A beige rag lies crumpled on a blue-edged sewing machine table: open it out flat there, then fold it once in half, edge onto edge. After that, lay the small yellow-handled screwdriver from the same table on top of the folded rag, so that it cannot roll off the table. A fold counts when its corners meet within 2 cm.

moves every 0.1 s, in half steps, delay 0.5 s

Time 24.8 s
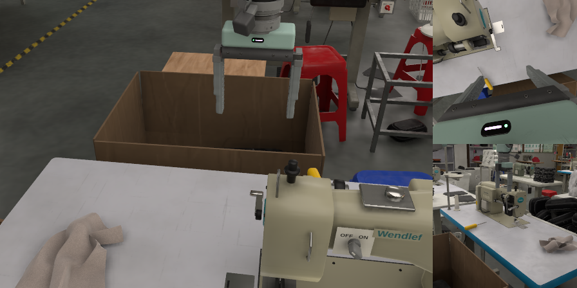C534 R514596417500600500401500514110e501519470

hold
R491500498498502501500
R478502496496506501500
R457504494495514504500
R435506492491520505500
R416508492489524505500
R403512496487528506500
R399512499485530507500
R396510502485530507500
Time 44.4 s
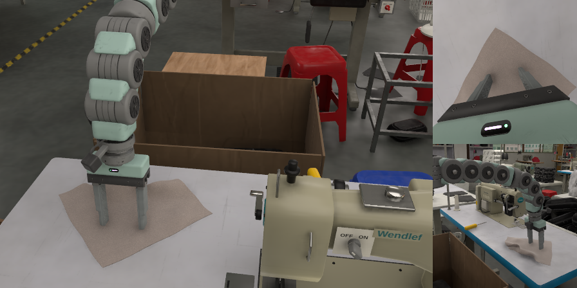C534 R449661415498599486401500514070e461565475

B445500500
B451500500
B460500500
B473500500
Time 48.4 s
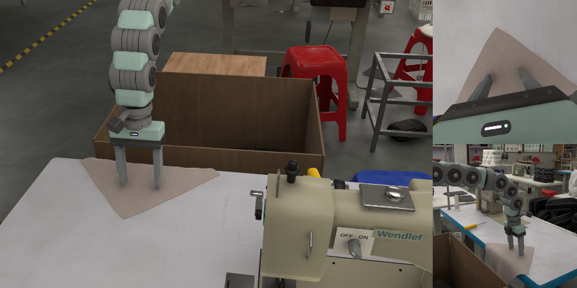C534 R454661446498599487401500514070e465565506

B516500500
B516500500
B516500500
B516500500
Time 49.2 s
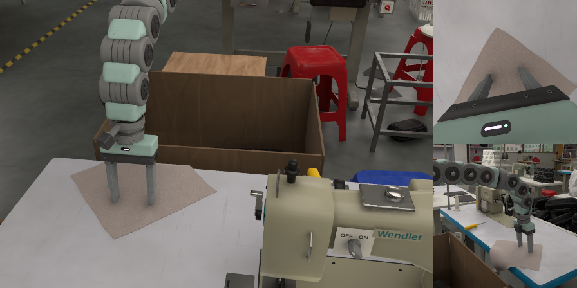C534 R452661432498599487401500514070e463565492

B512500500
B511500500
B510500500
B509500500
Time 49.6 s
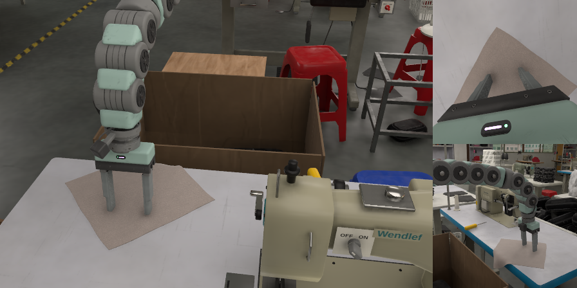C534 R451661425498599487401500514070e462565485

B508500500
B507500500
B506500500
B505500500
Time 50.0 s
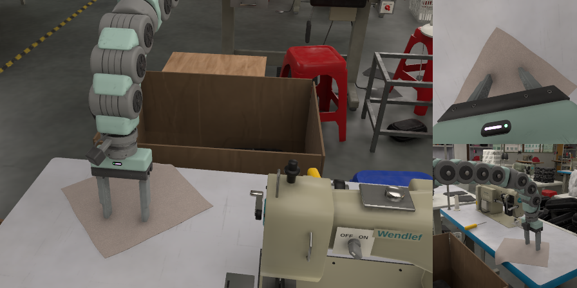C534 R450661420498599487401500514070e462565480

B503500500
hold
hold
hold
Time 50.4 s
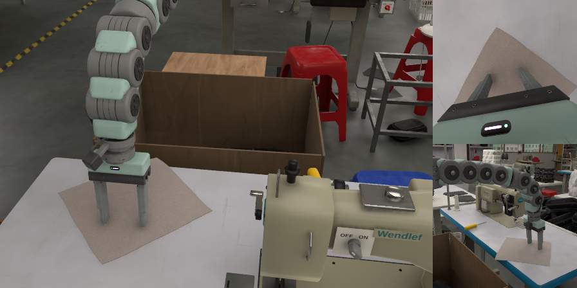C534 R450661416498599487401500514070e461565476

R501502502500500500500
R501504502
R500508500
R500510500
hold
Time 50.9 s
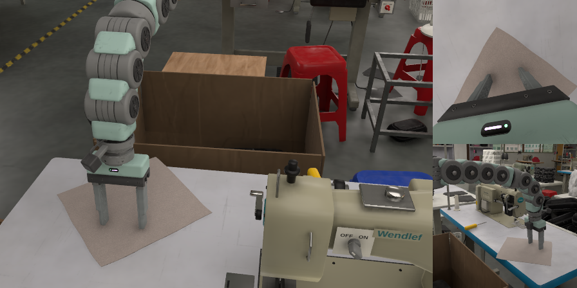C534 R449661415498599487401500514070e461565475

hold
R496510501498504501500
R490510503498508501500
R483510507498512501500
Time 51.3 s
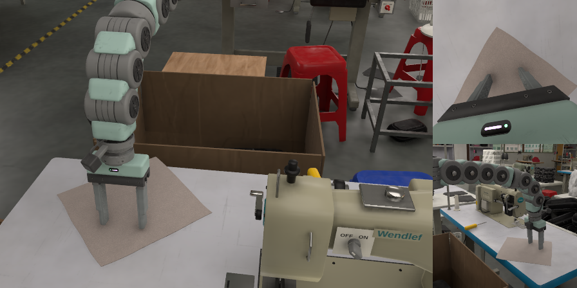C534 R449661415498599487401500514070e461566475

R480510510498516501500
R476510511499518502500
R476510511499518502500
R474510512498520501500
R472510512499520502500
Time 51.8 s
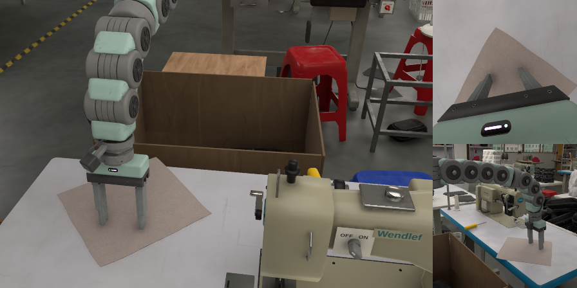C534 R449661415498599487401500516070e461565475

R474510512501520502500
R476510511501518502500
R474510512499518502500
R476510511499520502500
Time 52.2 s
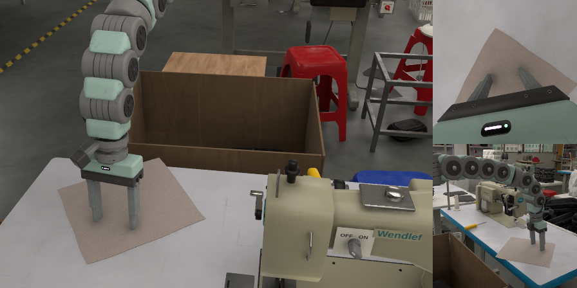C534 R445661416496599486404500529070e459562475

R476510509499520502500
R476510511499518502500
R474510512499518502500
R474510512499520502500
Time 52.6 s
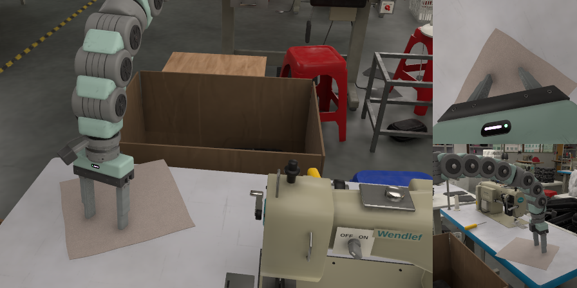C534 R439661417493599486409500542070e458561475

R476510511499520502500
R477510513499520502500
R475510514501520502500
R474510512501518502500
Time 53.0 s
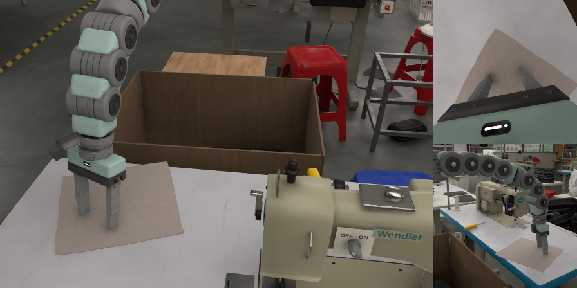C534 R435661419491598485416500554070e456560475

R476510511499518502500
R476510511499520502500
R477510513499520502500
R477510513499518502500
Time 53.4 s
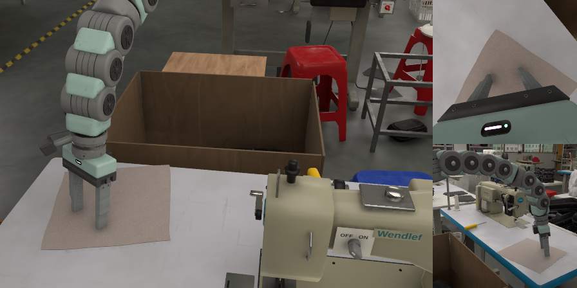C534 R430661420487598485424500565070e455559475

R483510511500514500500
R488510508500510500500
hold
R497510505
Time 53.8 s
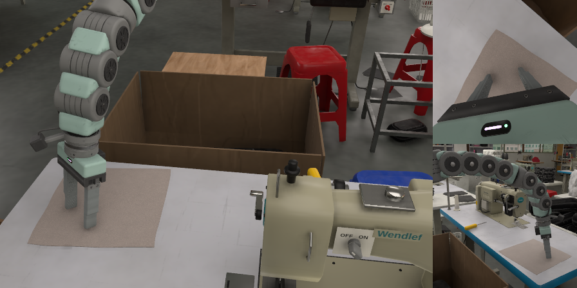C534 R425661421485598486434500575070e454560476

hold
hold
R499496504
R499478504500500500540
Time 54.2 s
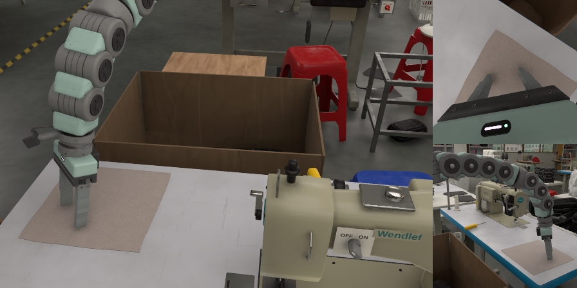C534 R421661422483598488442500581070e453561476

R502452501
R509434502500494500500
R512438505504482499500
R512454507507472496500
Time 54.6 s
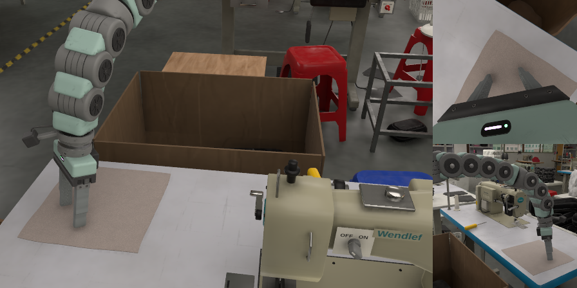C534 R421661422482598487442500582070e453561476

R514462506507466496500
R517464507507466496500
R517468507507470496500
R510472505505474496500e487486512
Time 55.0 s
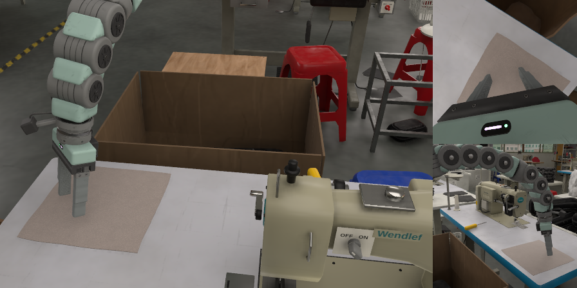C534 R422652423482598487441500581076e453550476

R511478507505476496500e483498520
R514478512507472496500e484502524
R524472510507468494500e484502524
R522468510507466494500e483502526
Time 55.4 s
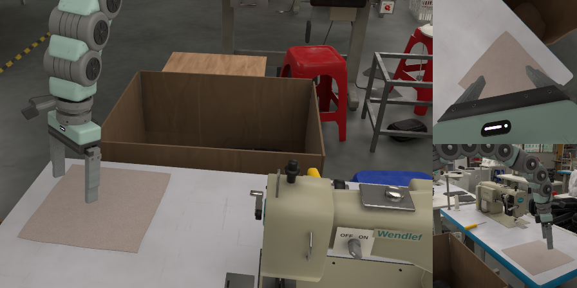C534 R425644425487598488424498565110e453541477

R520470511507466494500e480512525
R519470509507468494500e478524523
R517472509505470494500e477536521
R512478507505478494500e482532516
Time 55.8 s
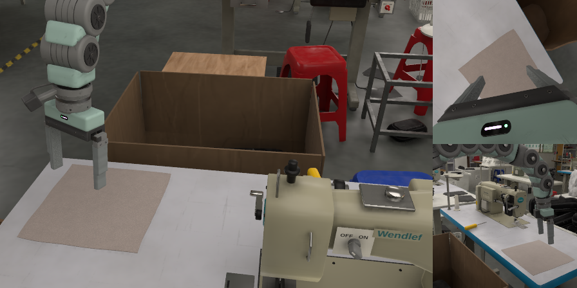C534 R428638427491599490413497549110e451538480

R508488506503486495500e486526510
R502494501e493514504
Re496510501
hold
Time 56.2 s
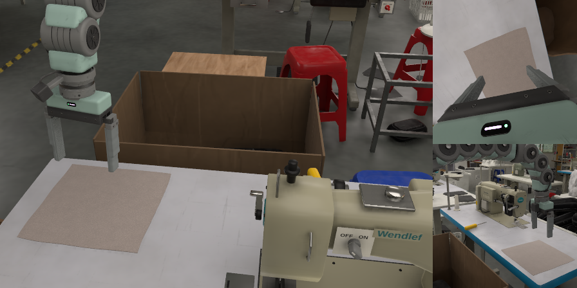C534 R432631429496600493404498526110e448540485

hold
hold
R502512499500500500480
R502530499502500499500
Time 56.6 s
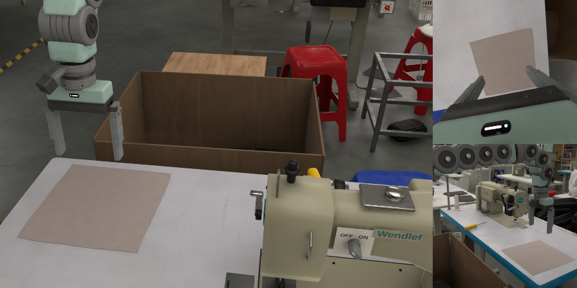C534 R434628430499600494401500515110e445544488

R503558503504502499500
R503578503504504501500
R504592505504504501500
R507594502504502501500
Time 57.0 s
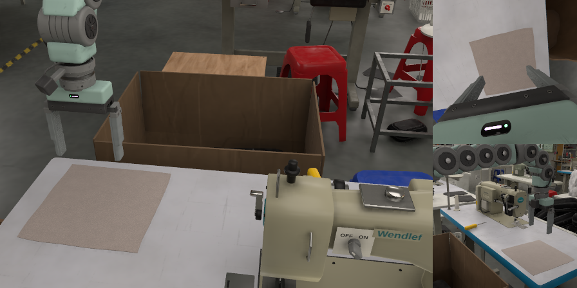C534 R434628430499600495401500515110e445545487

R504580501502502501500
R502560499
R498544501
R499532498
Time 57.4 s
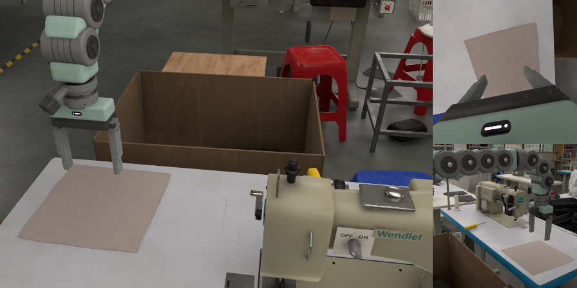C534 R434639431500600497401500517092e446552485

R499518498
R500508500500502500500
hold
hold
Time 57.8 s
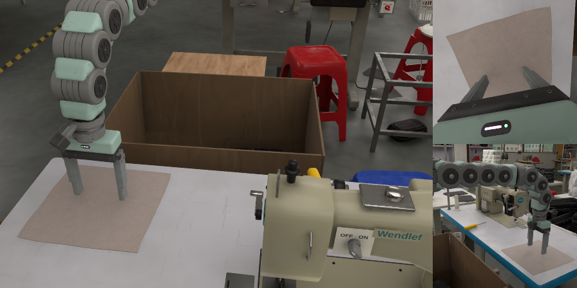C534 R435656432500600500402500518090e448565482

hold
R501502502
R501506502
R500508500
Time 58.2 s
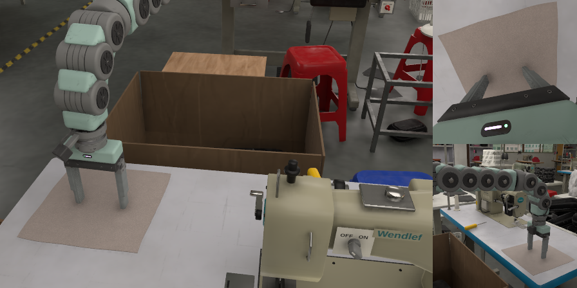C534 R435661431500600500402500519090e449568482

R500508500
R500508500
R501510502
hold
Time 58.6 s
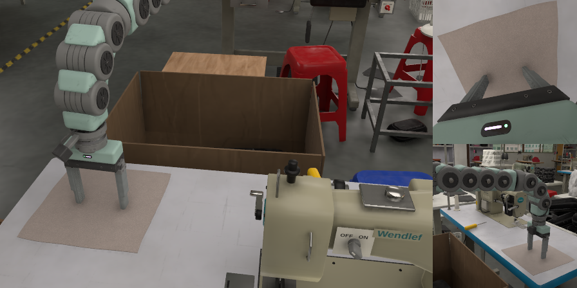C534 R435661431500600500402500519090e449568482

R501508504
hold
hold
R501508502500500500490
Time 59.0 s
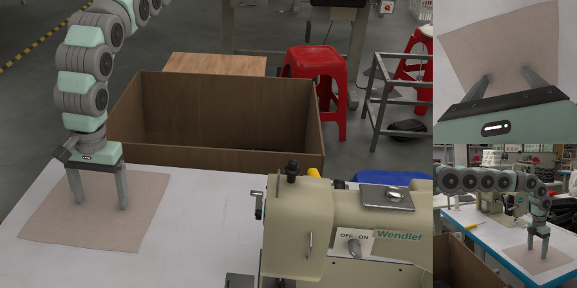C534 R435661431500600500402500519090e449569482

R501506502500500500490
R501506504500498500490
hold
R501508502500500500490
R502506501500500500490
